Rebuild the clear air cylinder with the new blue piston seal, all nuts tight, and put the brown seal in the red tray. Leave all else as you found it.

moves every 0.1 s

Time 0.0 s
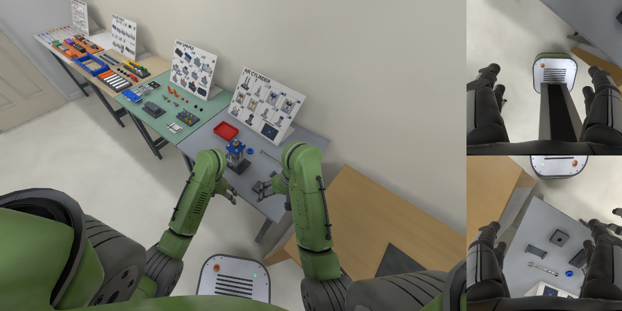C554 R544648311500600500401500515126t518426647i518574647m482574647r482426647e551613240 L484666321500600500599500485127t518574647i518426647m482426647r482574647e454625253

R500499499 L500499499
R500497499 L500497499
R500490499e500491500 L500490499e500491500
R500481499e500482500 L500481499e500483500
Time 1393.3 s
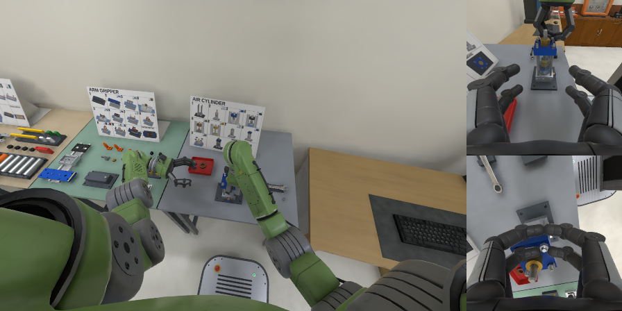C554 R506671332501600499460500408000t518494631i518507632m482512630r482486630e538627264 L453668348595526485485500401073t518544647i518456647m482457647r482544646e428616297

Rt500502497i500493496m500493498r500506498
Rr500506498
R500500497500510501500t500504498m500493497r500507497
R499500495500529500500i500494497m500493497
R497501494500543500500m500492496r500508496
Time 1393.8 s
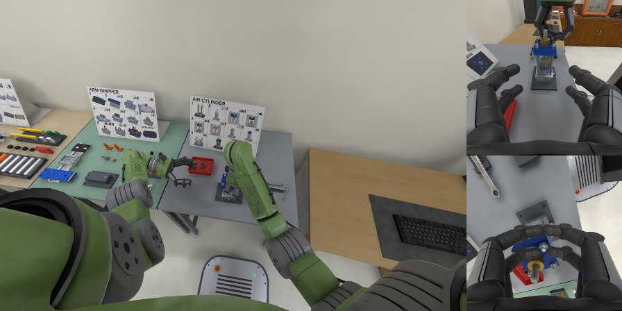C554 R505671331500600500444500417000t518493630i518505630m482511630r482487630e538628264 L453668348595526485485500401073t518544647i518456647m482457647r482544646e428616297

R496501494500548500500t500505498i500493496r500509496
R495500494500549500500t500505497i500492495m500491495
R494500495500549500500i500491495m500490495r500510495
R495501496500538500500t500506496i500490494m500489494r500511494
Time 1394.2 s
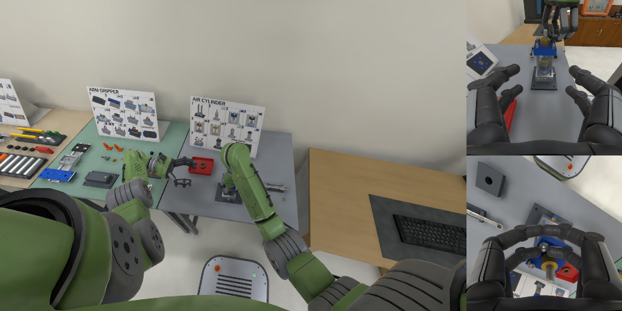C554 R503671329500600500404500472000t518493630i518505630m482511630r482487630e537630264 L453668348595526485485500401073t518544647i518456647m482457647r482544646e428616297

R498500497500519500500m500488494r500512494
Rt500507496i500489493m500488493r500513493
Rt500507495i500488492m500487492
Rt500508495i500487492m500486492r500514492
Rt500506496i500489493m500488493r500513493
Rt500500498i500498497m500494496r500507496
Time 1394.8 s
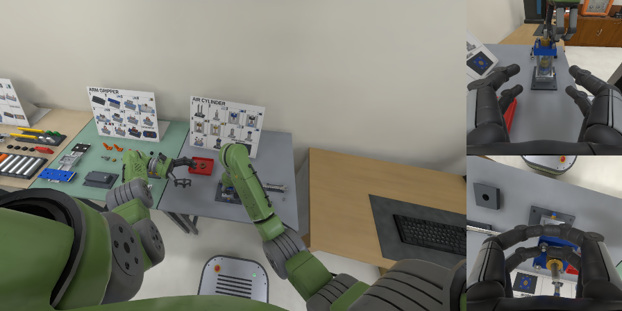C554 R502671329501600500401501489000t518493630i518505630m482511631r482487630e537631264 L453668348595526485485500401073t518544647i518456647m482457647r482544646e428616297

Rt500494500i500507500m500502499r500500499
Rt500491501i500511501m500505500r500497500
hold
R500500498500500500500t500496501r500497501
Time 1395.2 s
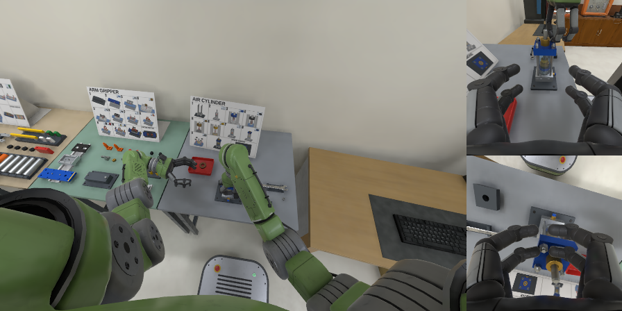C554 R502671329501600500401501489013t518485631i518514631m482515630r482485630e537631264 L453668348595526485485500401073t518544647i518456647m482457647r482544646e428616297

hold
hold
R503499500500489501500
R506499501500471501500
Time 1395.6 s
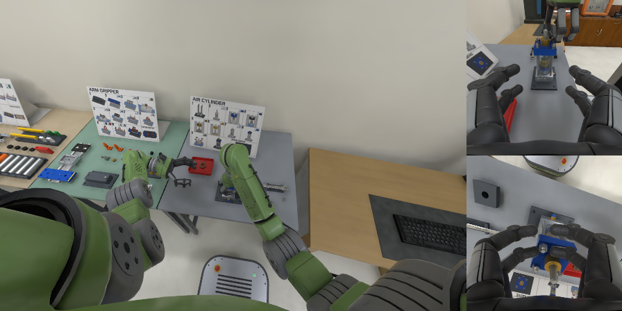C554 R502671329500600500401500484015t518484631i518515631m482516630r482484631e537631264 L453668348595526485485500401073t518544647i518456647m482457647r482544646e428616297

R508500501500457500500
R507499502500452500500
R506499504500452500500
R505499505500452500500
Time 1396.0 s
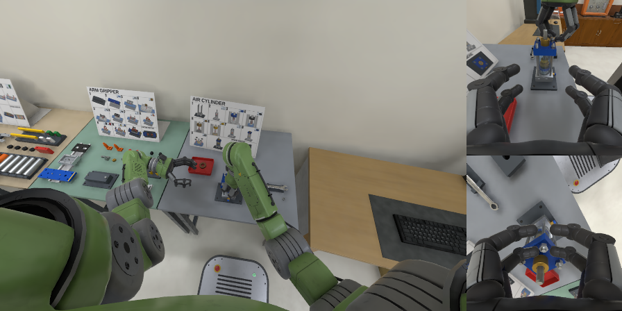C554 R505671331500600499437500422015t518484631i518515631m482516630r482484631e538629264 L453668348595526485485500401073t518544647i518456647m482457647r482544646e428616297

R504499504501462500500
R503499501501480500500
hold
hold
